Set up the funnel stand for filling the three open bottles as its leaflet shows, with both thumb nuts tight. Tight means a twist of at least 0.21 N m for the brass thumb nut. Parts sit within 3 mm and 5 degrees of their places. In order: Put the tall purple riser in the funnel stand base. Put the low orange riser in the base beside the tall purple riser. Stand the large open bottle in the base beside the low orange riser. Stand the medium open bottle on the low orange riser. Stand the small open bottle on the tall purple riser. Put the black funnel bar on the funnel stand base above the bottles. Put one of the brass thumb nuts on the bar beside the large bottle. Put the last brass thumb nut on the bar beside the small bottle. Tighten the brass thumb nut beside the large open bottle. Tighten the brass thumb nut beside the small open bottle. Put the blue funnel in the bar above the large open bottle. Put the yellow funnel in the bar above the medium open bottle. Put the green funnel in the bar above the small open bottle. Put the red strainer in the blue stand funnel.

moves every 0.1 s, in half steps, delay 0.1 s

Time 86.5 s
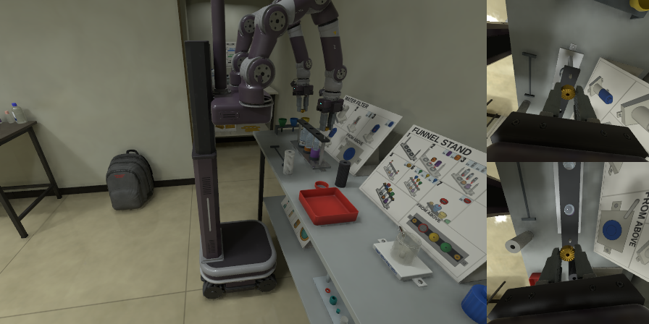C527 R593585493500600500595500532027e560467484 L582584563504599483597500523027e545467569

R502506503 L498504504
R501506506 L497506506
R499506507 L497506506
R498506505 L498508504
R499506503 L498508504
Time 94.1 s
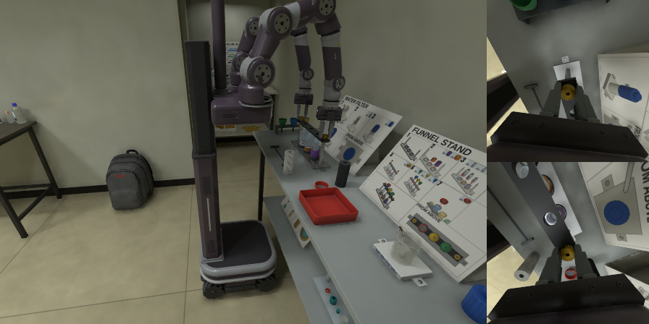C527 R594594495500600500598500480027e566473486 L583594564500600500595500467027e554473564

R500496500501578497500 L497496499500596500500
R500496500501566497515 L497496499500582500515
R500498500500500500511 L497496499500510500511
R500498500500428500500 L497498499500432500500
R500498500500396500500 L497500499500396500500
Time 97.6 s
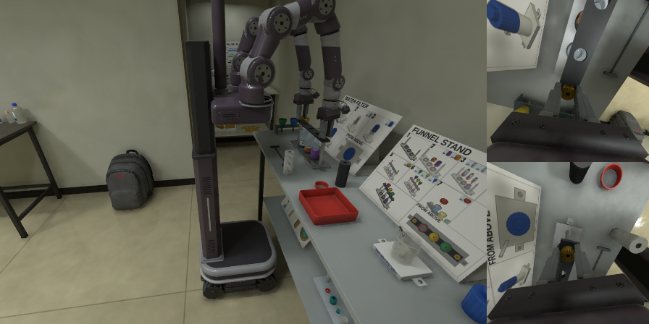C527 R594594495500600500417500444027e566473486 L583594564500600500405500470027e554473564

R499500498500610500500 L497498499500610500500
R499500498500610500500 L497498499500610500500
R499500498502610499500 L499498498502610499500
R498500497500610500500 L499498498500610500500
R498500497500610500500 L500498500500610500500
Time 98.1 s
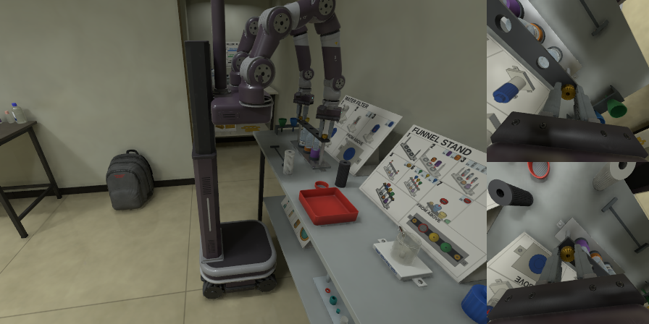C527 R594594495500600500415500553027e566473486 L583594564500600500434500575027e554473564

R498500497500610500500 L497498499500610500500
R498500497500610500500 L499498498502610499500
R500500496500610500500 L497498499502610499500
R500500496500610500500 L497498499500610500500
R500500496500610500500 L497498499500610500500
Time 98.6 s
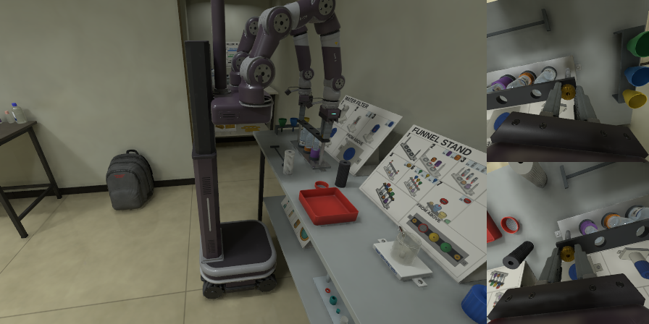C527 R594594495500600500504500600027e566473486 L583594564500600500532500595027e554473564

R500498496500610500500 L499498498502610499500
R500498496499610498500 L499498498502610499500
R500500496499612498500 L499498498500610500500
R500500496500610500500 L499498498502610499500
R500500496500610500500 L499498498502610499500
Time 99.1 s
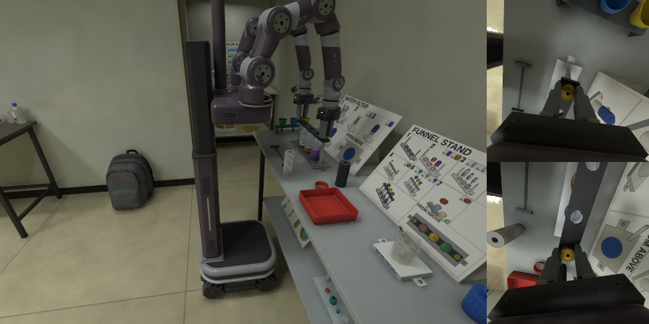C527 R594594495500600500589500546027e566473486 L583594564500600500598500520027e554473564

R499500494500610500500 L499498498500610500500
R499500494499610498500 L500498500500610500500
R498500497497610499500 L500498500500610500500
R499500498500602500500 L500498500502602499500
R499500498500564500490 L500498500500564500500
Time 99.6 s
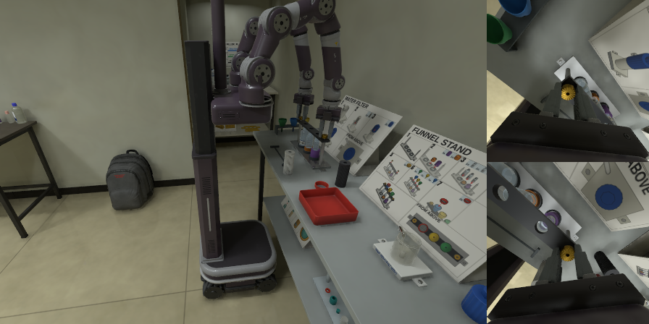C527 R594594495500600500590500456027e566473486 L583595564500600500574500432027e554473564

L500498500500522500500
hold
R501500497500500500500
hold
hold
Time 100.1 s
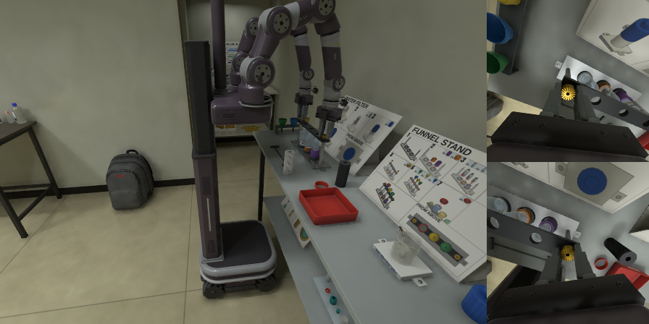C527 R594594495500600500566500425027e566474486 L583595564500600500542500409027e554474564

R499498498500500500500
hold
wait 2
R499500498499452498514 L500500500502454499514
R499500498499406498511 L497500499502408499511
R499500498500390500500 L496498500500390500500
